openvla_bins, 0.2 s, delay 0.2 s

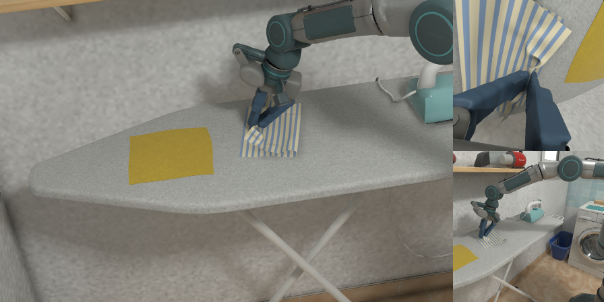R 65 -64 1533, -26 70 67, -96 -25 -11, 2. Camera 1749, -7 -81 -58

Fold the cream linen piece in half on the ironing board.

119 124 126 130 122 134 36
